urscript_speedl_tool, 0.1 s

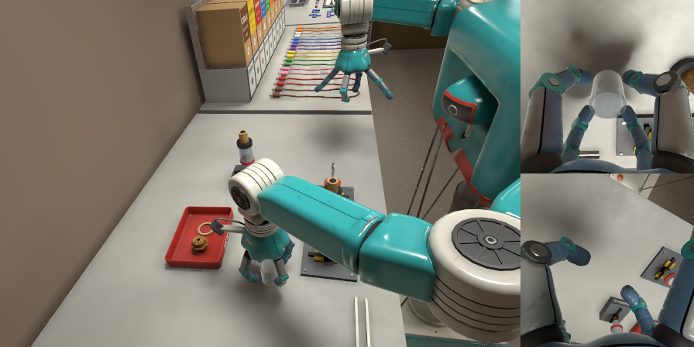R 201 384 766, 3 100 -3, -52 -1 -85, 48, tips 0 -31 111, 97 0 108, 0 31 111, -95 0 110. L -37 528 359, 0 100 0, -53 0 85, 47, tips 0 31 123, 30 0 123, 0 -30 123, -32 0 124. Base. Camera 564, -6 63 78, 99 10 0

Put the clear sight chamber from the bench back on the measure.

speedl(in_tool([-0.023, -0.176, -0.025, 0.02, -0.07, -0.45]), a=5) # right
rq_move(158) # right
set_thumb([0.000, 0.000, 0.000]) # right
set_index([0.000, 0.000, 0.000]) # right
set_middle([0.000, 0.000, 0.000]) # right
set_ring([0.000, 0.000, 0.000]) # right
speedl(in_tool([0.000, 0.000, 0.000, 0.00, 0.00, 0.00]), a=5) # left
rq_move(158) # left
set_thumb([0.000, 0.000, 0.000]) # left
set_index([0.000, 0.000, 0.000]) # left
set_middle([0.000, 0.000, 0.000]) # left
set_ring([0.000, 0.000, 0.000]) # left
set_base([0.000, 0.000, 0.00])
